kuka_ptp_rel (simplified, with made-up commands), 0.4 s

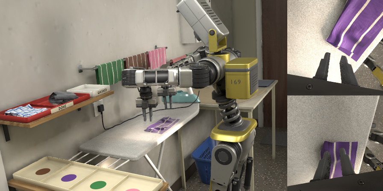R joints 93 43 -108 99 92 -74 -54, 446 -190 958, -3 2 -100, -95 -32 2, 20. L joints 92 22 -107 96 89 -72 2, 442 53 959, 4 -3 -100, -95 -31 -3, 23. Torso joints 488. Base. Camera -519 1482 1513, 55 -80 -24, -84 -54 -10

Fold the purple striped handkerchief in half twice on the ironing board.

R: PTP_REL {A1 -0.07, A2 0.57, A3 -0.14, A4 0.70, A5 2.09, A6 -0.48, A7 -15.14}
R: GRIP(14.3)
L: PTP_REL {A1 -0.16, A2 0.75, A3 -0.22, A4 5.46, A5 -4.60, A6 1.31, A7 21.16}
L: GRIP(14.6)
SET_torso({t1 1.0})
